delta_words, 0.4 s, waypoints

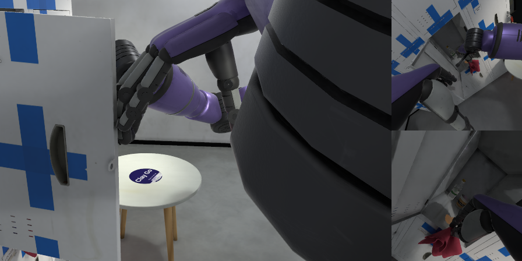R -373 366 705, -25 97 -2, -96 -25 -12, 0, tips 25 70 218, 40 91 221, 7 89 219, -22 88 213, -48 91 191. L -8 195 559, 0 100 0, 100 0 5, 168, tips 26 18 216, 37 -182 218, 7 -183 219, -22 -184 213, -49 -181 180. Camera 1010, 2 33 94, 100 -6 0

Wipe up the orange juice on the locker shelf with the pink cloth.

R left 66 down 37 near 3 tipnear 1 tipleft 2t506538485i495477491m501490496r500500500 L right 0 tipaway 0
